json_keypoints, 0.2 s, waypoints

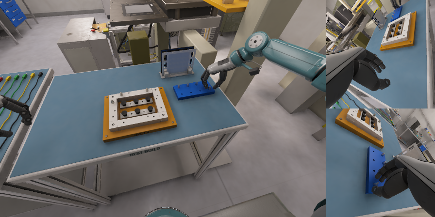R 574 -346 41, 1 1 -100, 50 87 2, 22, tips 15 28 124, 24 64 125, 6 66 125. L 450 320 136, 3 -3 -100, -70 71 -4, 29, tips 15 -25 124, 23 -69 125, 6 -69 126. Base. Head -14 50. Camera 164 -19 445, 63 -16 -77, -24 -97 0
{"right": {"points": [573.1, -347.7, 161.1, 563.8, -364.0, 40.8, 584.5, -328.0, 41.5], "thumb": [15.1, 28.3, 124.1], "index": [24.0, 64.4, 124.9], "middle": [6.3, 65.5, 125.2]}, "left": {"points": [447.3, 323.3, 256.3, 433.0, 337.3, 135.5, 467.7, 302.4, 137.4], "thumb": [15.1, -24.8, 124.4], "index": [23.4, -68.9, 125.1], "middle": [6.3, -69.0, 125.6]}, "base": [0.0, 0.0, 0.000], "head": [-0.243, 0.871]}

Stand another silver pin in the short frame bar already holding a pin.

{"right": {"points": [573.8, -347.9, 151.9, 564.4, -364.4, 31.5, 585.4, -328.0, 32.3], "thumb": [15.3, 28.2, 124.3], "index": [24.0, 63.9, 124.9], "middle": [6.3, 66.3, 125.3]}, "left": {"points": [447.3, 323.4, 256.4, 432.9, 337.4, 135.5, 467.7, 302.4, 137.4], "thumb": [15.3, -24.8, 124.4], "index": [23.6, -69.1, 125.6], "middle": [6.2, -69.1, 125.6]}, "base": [0.1, -0.1, 0.000]}
